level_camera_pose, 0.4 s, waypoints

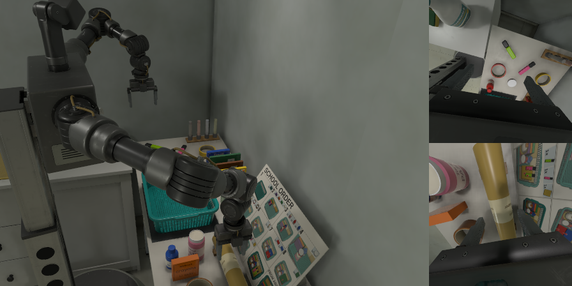R 91 875 782, 0 100 0, 96 0 28, 72. L -321 698 1546, 0 100 0, 94 0 33, 110. Base. Camera 1820, 2 51 86, 100 -4 0
R523719445500600500596500528072 L420675636500600500594500533110 B500500500

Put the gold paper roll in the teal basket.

R523733445500600500596500529072 L420674637
